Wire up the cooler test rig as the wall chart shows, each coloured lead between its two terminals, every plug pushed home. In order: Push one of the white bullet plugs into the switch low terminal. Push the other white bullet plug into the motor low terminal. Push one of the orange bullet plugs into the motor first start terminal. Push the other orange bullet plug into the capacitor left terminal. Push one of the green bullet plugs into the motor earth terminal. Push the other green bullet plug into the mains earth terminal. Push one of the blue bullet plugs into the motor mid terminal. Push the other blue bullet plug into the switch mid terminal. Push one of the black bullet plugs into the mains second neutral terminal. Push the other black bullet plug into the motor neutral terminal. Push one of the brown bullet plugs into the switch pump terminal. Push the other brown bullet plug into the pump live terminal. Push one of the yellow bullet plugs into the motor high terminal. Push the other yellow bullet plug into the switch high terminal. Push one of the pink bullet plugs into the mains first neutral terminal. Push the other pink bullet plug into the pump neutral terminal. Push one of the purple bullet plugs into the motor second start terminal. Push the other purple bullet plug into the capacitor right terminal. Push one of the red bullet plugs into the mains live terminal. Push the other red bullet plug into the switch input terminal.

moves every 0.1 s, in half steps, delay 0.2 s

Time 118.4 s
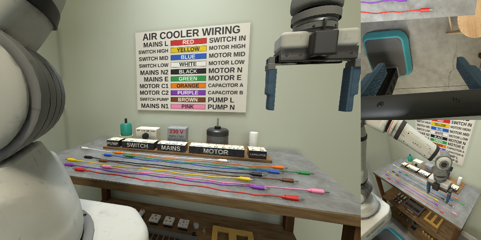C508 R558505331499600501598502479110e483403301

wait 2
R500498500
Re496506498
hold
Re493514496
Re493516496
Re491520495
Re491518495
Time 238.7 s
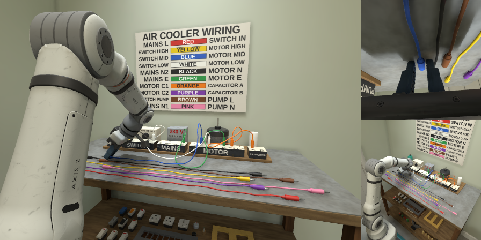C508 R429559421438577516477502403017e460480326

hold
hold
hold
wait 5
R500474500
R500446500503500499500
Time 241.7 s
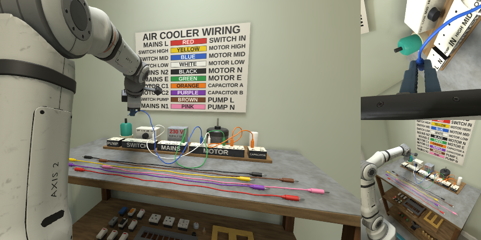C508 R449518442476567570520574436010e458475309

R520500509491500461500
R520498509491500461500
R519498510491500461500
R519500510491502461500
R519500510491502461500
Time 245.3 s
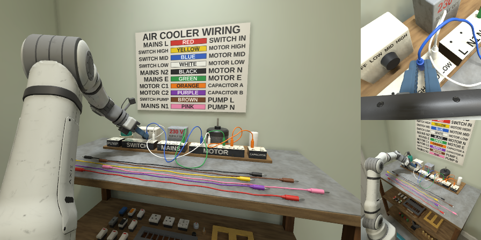C508 R461546450562563547561500421010e446485336

R497524501
R499502502500500500500
R499502502499500502500
hold
R500502500499500502500
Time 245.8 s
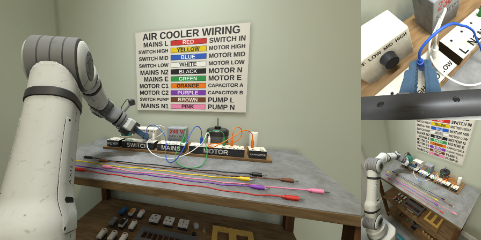C508 R461547450563562547560499420010e446485336

hold
hold
R498500499498500504500
R498498499
hold
R498498499500500500500
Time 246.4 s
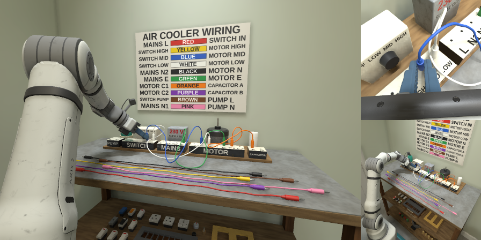C508 R462547450562564546560500420010e446485336

hold
hold
R498498499500500500514
R498498499500500500507
hold
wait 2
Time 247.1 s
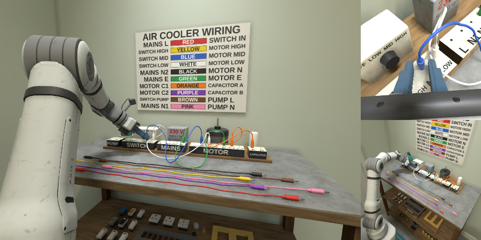C508 R461547450562564546560500420020e446485336

hold
R493490496
R482476488
R471462478500502504500
R463454471498506512500
R463452471495508522500
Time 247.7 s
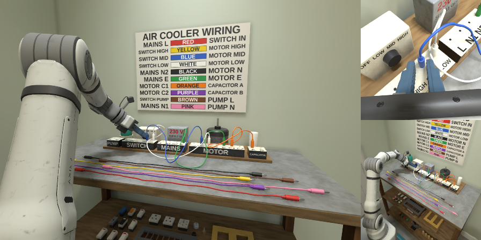C508 R459544448562564546560500420017e446485335

R467456476493512530500
R472462481493514535500
R474464484493516535500
R477464483493516535500
R476466485493516535500
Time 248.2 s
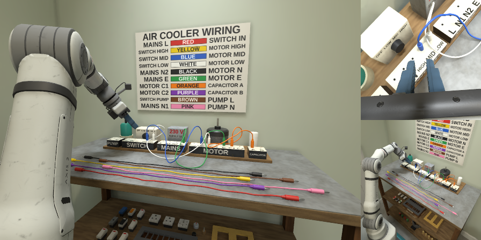C508 R450533442549579538551509415017e446483331

R474468481492514536500
R472472476492514536500
R471478469493516535500
R465486463493516535500
R464494461493516535500
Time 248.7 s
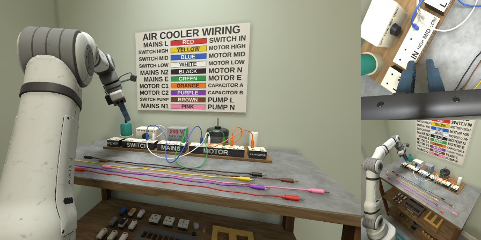C508 R444524437526593527535517408017e448483333

R466502462492516536500
R466506462494516537500
R466510462494514537500
R466512462493514535500
R466518466493516535500
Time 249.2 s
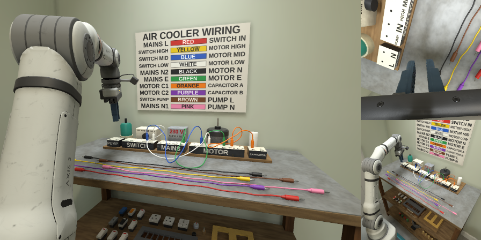C508 R435524428499598520515520403017e451481327

R469524470493516535500
R471528473492516536500
R471532478492514536500
R473534483494514537500
R475536487495514536500
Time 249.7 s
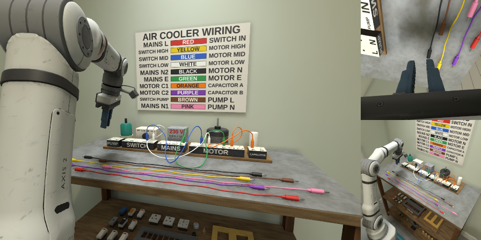C508 R427529420470594515496515401017e454478319

R477540492493516535500
R480544496493516535500
R482552500495514531500
R486556501497510523500
R486556501498504512500
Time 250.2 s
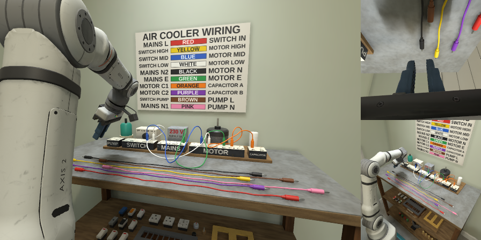C508 R421540418445582516479505402017e456477317

R490542502
R496520500499500502500
hold
hold
hold
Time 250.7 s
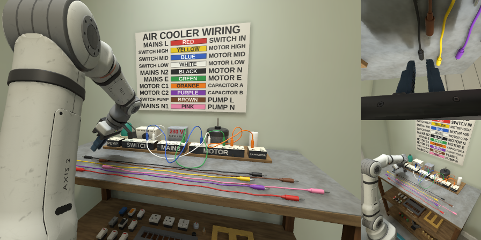C508 R418549418438577517476502403017e457478320

R485512503
R468524508
R461532509
R467528507
R475524505
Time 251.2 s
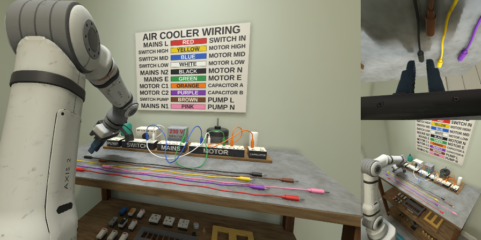C508 R414553419438577516476502403017e456478321

R484520505
R493516501
R497512501
hold
hold
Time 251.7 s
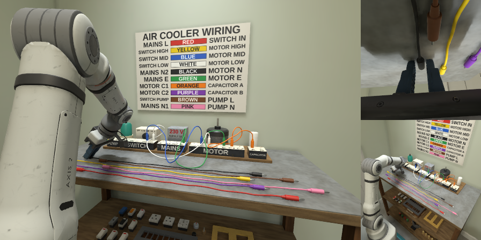C508 R410558420438577517476502403017e454480325

R500502500500500500483
hold
hold
hold
hold
hold
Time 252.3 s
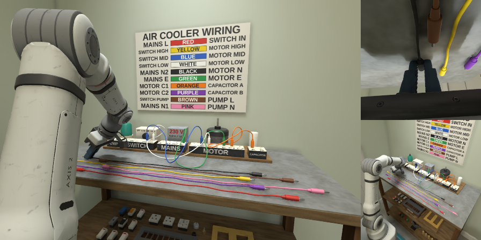C508 R410559420438577517476502403010e454480325

R500474500501500498500
R500446500504500497500
R504416505511500497500
R509406514520500497500
R518404521529500493500
R529410527536500492500
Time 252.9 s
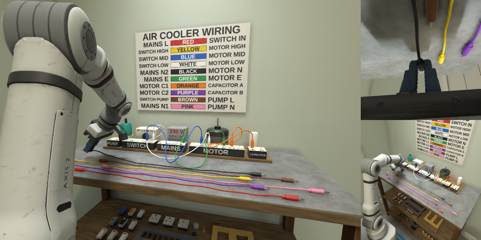C508 R410549420439577519476505403010e454478321

R542416531539500491500
R555420536539500491500
R566432533539500491500
R574444530539500491500
R583462528537500486500
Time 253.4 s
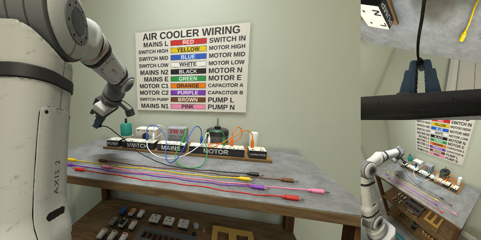C508 R419527427445572542478536409010e456476311

R585478527534500482500
R582492525530500477500
R575498522526500473500
R568500518522498467500
R561498512517496464500
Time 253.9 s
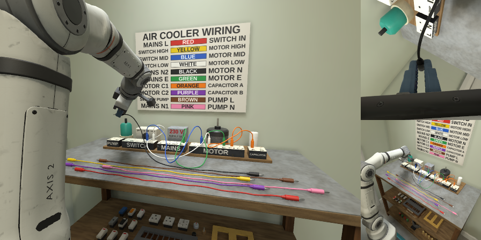C508 R439518434453562563485564425010e459475306

R556498509511496463500
R553498508507496461500
R554500506505496462500
R554500504501496460500
R555498502498498461500
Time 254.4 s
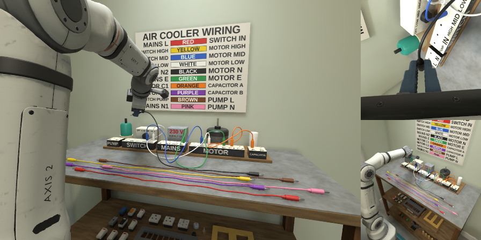C508 R455518437471565570510575435010e459474305

R555498502494498460500
R557498503491500461500
R557500503491500461500
R555498502491500461500
R555498502491500461500
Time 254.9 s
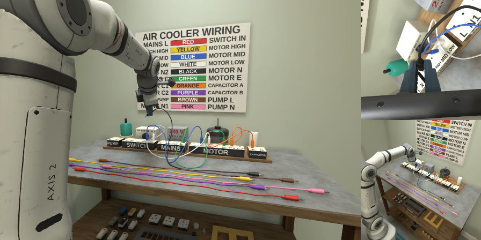C508 R469518438493574567537565433010e460475308

R553498503491500461500
R552500505491500461500
R546500507491498461500
R542500506491498461500
R537500506491496461500
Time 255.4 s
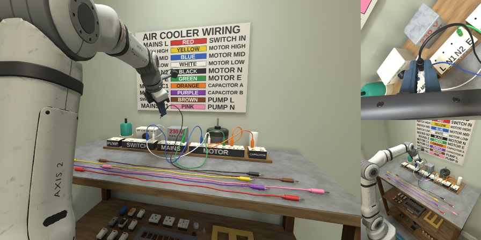C508 R483518439518577561556543429010e460476312

R533500506491496461500
R530502507491496461500
R526508507493496462500
R521536507495494468500
R516568504495494475500
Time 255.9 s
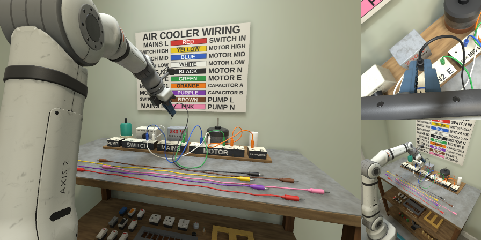C508 R492518441542571556569515429010e460477316

R508584502499494486500
R501582498
R500568496
R501554498
R501530498
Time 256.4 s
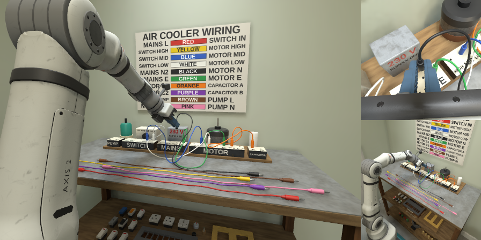C508 R496534442552564557574500432010e459477318

hold
hold
hold
R499500502
R499504502
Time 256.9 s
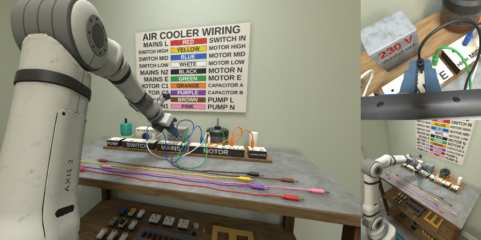C508 R496541441552564557573500432010e459478320

R497510501
R497512501
R499510502
R500510500
R501512498
R498514499498500499500
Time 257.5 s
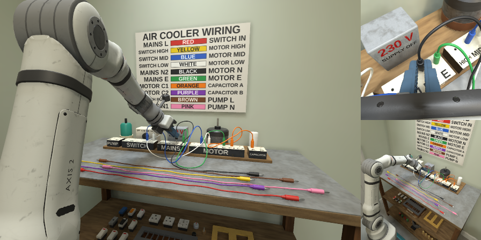C508 R495544442552564557573500432010e459478321

R497514501
R497516501
R498514499
R499518502
R499522502
